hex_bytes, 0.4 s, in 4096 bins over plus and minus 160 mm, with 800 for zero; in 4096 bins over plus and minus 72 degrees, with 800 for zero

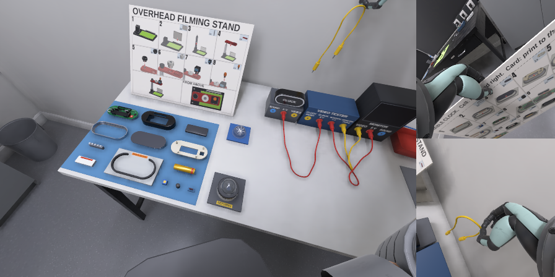R 409 174 542, -2 100 0, -19 0 98, 0, tips 14 29 91, 17 39 91, 6 37 58. L -563 550 -432, 1 100 0, 97 -1 24, 0, tips 13 -38 103, 17 -47 104, 3 -48 105. Base. Head -14 46. Camera 1317, 3 82 57, 100 -4 0

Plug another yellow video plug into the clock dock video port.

6A971B68B80382C7FEFFF800800800800800800800800800800800800800800800FFF800800800800800800800800800800800800800800
